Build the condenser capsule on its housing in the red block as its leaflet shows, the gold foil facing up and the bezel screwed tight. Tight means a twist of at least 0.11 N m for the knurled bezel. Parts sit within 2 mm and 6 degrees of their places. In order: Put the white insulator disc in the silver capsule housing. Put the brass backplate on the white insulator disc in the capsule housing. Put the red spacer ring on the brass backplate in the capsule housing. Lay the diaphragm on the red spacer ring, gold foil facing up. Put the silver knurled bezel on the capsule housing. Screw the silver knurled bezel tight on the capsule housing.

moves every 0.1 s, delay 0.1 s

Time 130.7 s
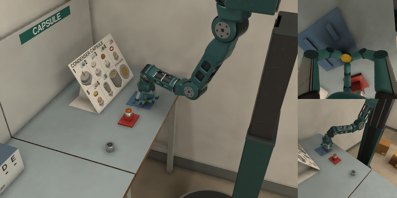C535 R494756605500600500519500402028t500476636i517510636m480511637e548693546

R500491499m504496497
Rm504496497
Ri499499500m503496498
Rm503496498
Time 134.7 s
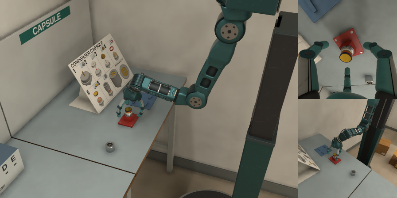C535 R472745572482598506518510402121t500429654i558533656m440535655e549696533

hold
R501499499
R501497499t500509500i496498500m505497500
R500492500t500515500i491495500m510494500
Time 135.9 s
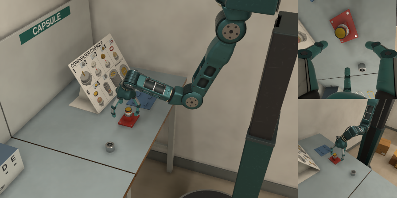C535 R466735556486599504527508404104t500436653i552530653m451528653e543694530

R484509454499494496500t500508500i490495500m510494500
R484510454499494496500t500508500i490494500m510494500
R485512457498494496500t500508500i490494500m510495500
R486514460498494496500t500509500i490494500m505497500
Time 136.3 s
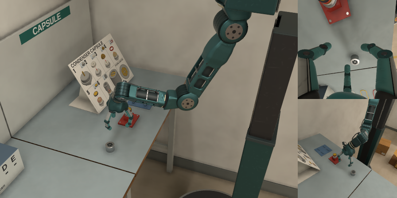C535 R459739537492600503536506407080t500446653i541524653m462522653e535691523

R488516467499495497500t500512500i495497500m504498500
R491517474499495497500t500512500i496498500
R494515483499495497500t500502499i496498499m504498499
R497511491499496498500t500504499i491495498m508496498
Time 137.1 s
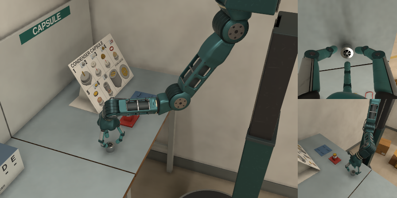C535 R454748520500600500547500412052t500462652i528516652m472516652e526686517

hold
R499502499
R498506498
R498511498500499500500
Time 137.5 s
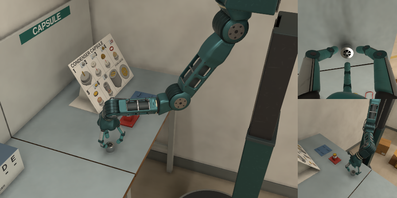C535 R454749519500600500547500412055t500464652i531518652m470518652e526686517

R498516500
R499517501
R500514501
R500510500
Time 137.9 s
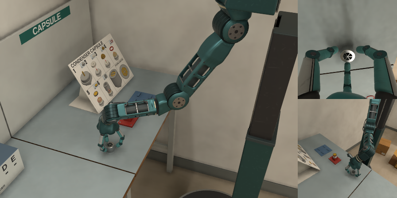C535 R453755519500600500547500412055t500464652i531518652m469518652e525685517

R500507500
R500504500
hold
hold
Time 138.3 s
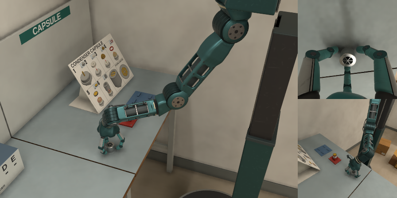C535 R453758519500600500547500412055t500464652i531518652m469518652e524684517

hold
Rt500504500i496498500m504498500
hold
Rt500504500m504498500
Rt500504500i496498500m504498500
Rt500504500i496498500m504498500
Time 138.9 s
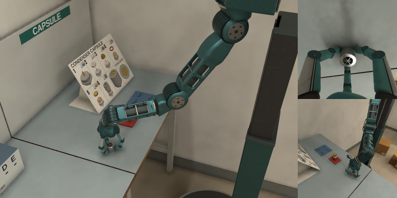C535 R453758519500600500547500412047t500468652i527516652m473516652e524684517

Rt500504500i496498500m504498500
Rt500504500i496498500m504498500
Rt500504500i501500500m500500499
R500500500t500504501m499500500
Rt500501500i496498499m504498499
Rt500505497i489494496m512493496
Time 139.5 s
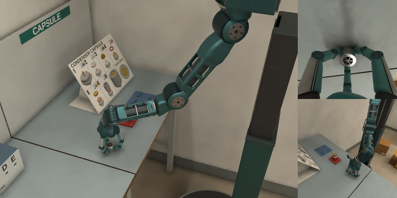C535 R453758519500600500547500412039t500474653i525514652m475515653e524684517

Rt500510495i483490493m518490492
Rt500512495i483490493m518490492
hold
hold
R500497500
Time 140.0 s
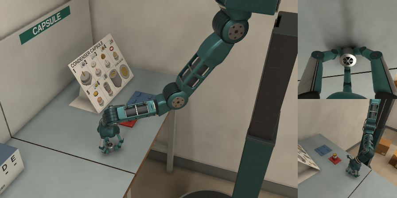C535 R453758519500600500547500412036t500475652i523513652m477513652e524684517

R500491500e500491500
R500485500e499484500
R500483500e499481500
R500488500e500488500
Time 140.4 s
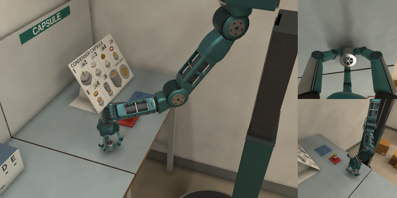C535 R453754519500600500547500412036t500475652i523513652m477513652e524681517

R500495500
hold
R500500500
hold
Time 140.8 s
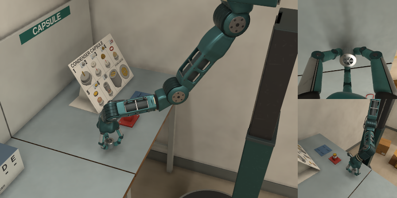C535 R453752519500600500547500412036t500475652i523513652m477513652e524678517

hold
R503494505500498500500
R505488512500495500500i483491492
R508482522500493500500
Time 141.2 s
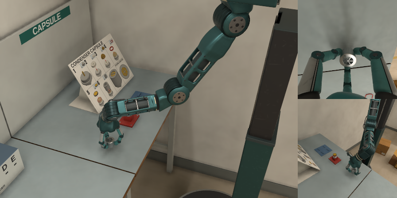C535 R453750520500600500549500413036t500475652i523513652m477513652e525679517

R511479530500492500500
R514479538500491500500
R516481544500491500500
R517483546500491500500
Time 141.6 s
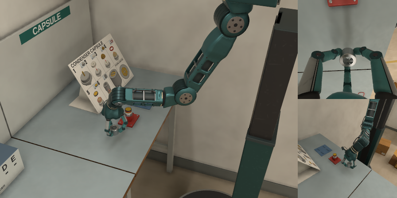C535 R458742534500600500560500420036t500475652i523513652m477513652e533684523

R517486546500491500500i483492492
R516489546500491500500i483492492
R515491547501491499500i483492492
R515494545501491499500i483492493
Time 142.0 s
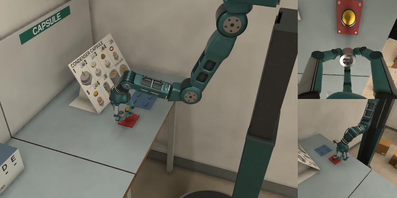C535 R465737554500600499570500428036t500475652i523513652m477513652e541687530

R515497541500491500500i483492493
R513501534500491500500i483492493
R509503526501492500500i483492492
R506506515501494500500i483492492
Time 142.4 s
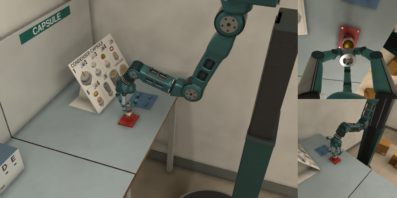C535 R470736570500600500578500438036t500475652i523513652m477513652e545688535

R502507506500495500500i483492492
R500505501i483492492
Ri483492493
Ri483492493
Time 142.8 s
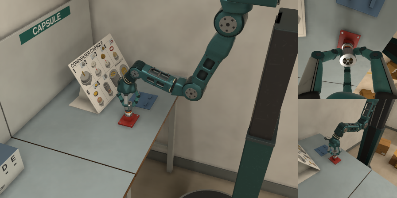C535 R471738573500600500582500443036t500475652i523513652m477513652e546688537

Ri482492493
R501500500i482492492
R501501500i482492492
R500502500i482492492
R500503500i482492492
